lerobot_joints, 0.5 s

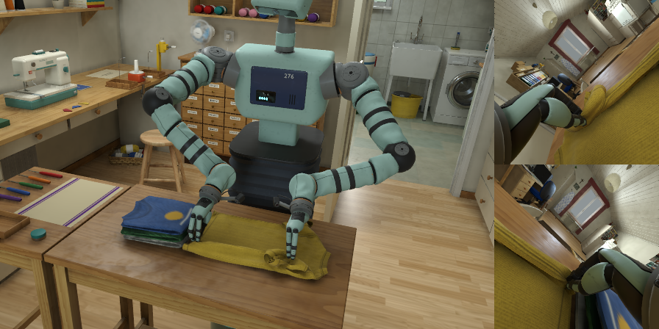R joints 77 34 -108 95 38 -90 152, 537 -111 32, 35 -6 -93, 92 -17 36, 0, tips 12 33 105, 18 40 105, 4 41 105. L joints 47 44 -73 102 12 -80 118, 529 148 38, 41 2 -91, -91 -5 -41, 0, tips 10 -32 106, 14 -43 106, 3 -42 107. Torso joints 289. Base. Camera 1459 248 689, -89 -22 -40, -26 96 5
{"right_j1.pos": 77.4, "right_j2.pos": 33.7, "right_j3.pos": -108.1, "right_j4.pos": 95.3, "right_j5.pos": 37.6, "right_j6.pos": -90.0, "right_j7.pos": 152.3, "right_grip.pos": 0, "right_thumb_x.pos": 11.9, "right_thumb_y.pos": 32.7, "right_thumb_z.pos": 104.7, "right_index_x.pos": 17.8, "right_index_y.pos": 39.8, "right_index_z.pos": 104.7, "right_middle_x.pos": 4.3, "right_middle_y.pos": 40.6, "right_middle_z.pos": 104.8, "left_j1.pos": 46.6, "left_j2.pos": 43.7, "left_j3.pos": -72.9, "left_j4.pos": 102.3, "left_j5.pos": 11.5, "left_j6.pos": -79.8, "left_j7.pos": 117.8, "left_grip.pos": 0, "left_thumb_x.pos": 10.1, "left_thumb_y.pos": -32.4, "left_thumb_z.pos": 105.6, "left_index_x.pos": 14.3, "left_index_y.pos": -43.4, "left_index_z.pos": 105.6, "left_middle_x.pos": 3.3, "left_middle_y.pos": -42.0, "left_middle_z.pos": 106.9, "t1.pos": 289.0, "forward.pos": 0.0, "left.pos": 0.0, "turn_left.pos": 0.0}

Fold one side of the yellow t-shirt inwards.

{"right_j1.pos": 73.8, "right_j2.pos": 34.1, "right_j3.pos": -105.0, "right_j4.pos": 95.5, "right_j5.pos": 35.3, "right_j6.pos": -92.5, "right_j7.pos": 151.6, "right_grip.pos": 0, "right_thumb_x.pos": 14.2, "right_thumb_y.pos": 49.7, "right_thumb_z.pos": 98.0, "right_index_x.pos": 16.3, "right_index_y.pos": 29.5, "right_index_z.pos": 100.2, "right_middle_x.pos": 4.3, "right_middle_y.pos": 36.4, "right_middle_z.pos": 102.5, "left_j1.pos": 45.3, "left_j2.pos": 43.6, "left_j3.pos": -73.7, "left_j4.pos": 102.1, "left_j5.pos": 7.8, "left_j6.pos": -79.1, "left_j7.pos": 119.3, "left_grip.pos": 0, "left_thumb_x.pos": 14.4, "left_thumb_y.pos": -52.8, "left_thumb_z.pos": 97.9, "left_index_x.pos": 16.6, "left_index_y.pos": -29.1, "left_index_z.pos": 99.8, "left_middle_x.pos": 3.6, "left_middle_y.pos": -33.6, "left_middle_z.pos": 101.7, "t1.pos": 288.3, "forward.pos": 0.0, "left.pos": 0.0, "turn_left.pos": 0.0}
